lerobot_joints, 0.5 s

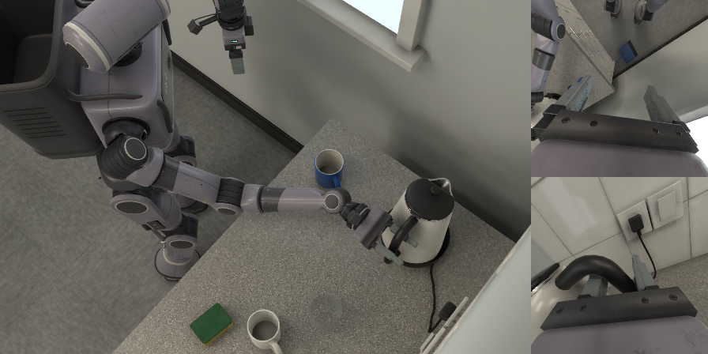R joints 48 8 12 61 116 35 69, 698 -516 187, 71 -71 0, -69 -68 -25, 44. L joints 131 1 -85 72 -51 106 -101, 342 -33 373, 0 0 -100, 0 100 0, 94. Torso joints 425. Camera 423 -1045 1756, -2 43 -90, 100 -7 -6
{"right_j1.pos": 47.8, "right_j2.pos": 7.9, "right_j3.pos": 12.3, "right_j4.pos": 61.3, "right_j5.pos": 116.2, "right_j6.pos": 34.9, "right_j7.pos": 68.8, "right_grip.pos": 47, "left_j1.pos": 131.1, "left_j2.pos": 0.6, "left_j3.pos": -84.9, "left_j4.pos": 72.4, "left_j5.pos": -51.2, "left_j6.pos": 105.6, "left_j7.pos": -100.8, "left_grip.pos": 100, "t1.pos": 425.3}

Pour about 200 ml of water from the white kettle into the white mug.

{"right_j1.pos": 48.8, "right_j2.pos": 7.5, "right_j3.pos": 12.7, "right_j4.pos": 63.2, "right_j5.pos": 119.2, "right_j6.pos": 36.1, "right_j7.pos": 65.1, "right_grip.pos": 0, "left_j1.pos": 131.2, "left_j2.pos": 1.0, "left_j3.pos": -84.8, "left_j4.pos": 73.1, "left_j5.pos": -51.1, "left_j6.pos": 105.4, "left_j7.pos": -100.4, "left_grip.pos": 100, "t1.pos": 425.8}
